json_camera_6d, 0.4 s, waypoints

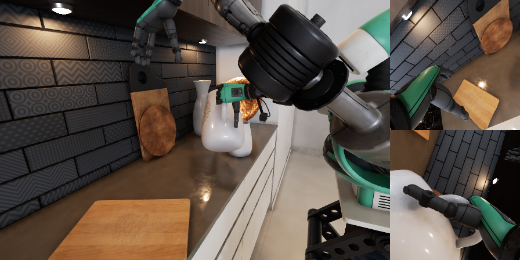R 101 -117 810, -34 7 94, -94 2 -34, 7, tips 122 16 48, 21 40 65, 4 37 63, -9 32 69, -26 41 90. L -92 -193 520, 5 96 28, 85 11 -51, 96, tips 15 12 123, 21 -106 124, 4 -106 125, -13 -107 122, -28 -104 102. Camera 467, -4 -96 -28
{"right": {"position": [0.101, -0.117, 0.810], "rotation": [0.041, 0.997, -0.060, -0.941, 0.018, -0.338], "gripper": 0.007, "thumb": [0.122, 0.016, 0.048], "index": [0.021, 0.040, 0.065], "middle": [0.004, 0.037, 0.063], "ring": [-0.009, 0.032, 0.069], "little": [-0.026, 0.041, 0.090]}, "left": {"position": [-0.092, -0.193, 0.520], "rotation": [0.518, -0.266, 0.813, 0.854, 0.109, -0.508], "gripper": 0.096, "thumb": [0.015, 0.012, 0.123], "index": [0.021, -0.106, 0.124], "middle": [0.004, -0.106, 0.125], "ring": [-0.013, -0.107, 0.122], "little": [-0.028, -0.104, 0.102]}}

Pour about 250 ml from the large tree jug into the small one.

{"right": {"position": [0.116, -0.144, 0.826], "rotation": [-0.051, 0.970, -0.239, -0.978, -0.096, -0.183], "gripper": 0.010, "thumb": [0.122, 0.016, 0.048], "index": [0.021, 0.039, 0.063], "middle": [0.004, 0.044, 0.065], "ring": [-0.009, 0.033, 0.062], "little": [-0.025, 0.037, 0.085]}, "left": {"position": [-0.090, -0.194, 0.519], "rotation": [0.518, -0.266, 0.813, 0.854, 0.111, -0.508], "gripper": 0.096, "thumb": [0.015, 0.012, 0.123], "index": [0.021, -0.106, 0.124], "middle": [0.004, -0.106, 0.125], "ring": [-0.013, -0.107, 0.122], "little": [-0.028, -0.104, 0.102]}}
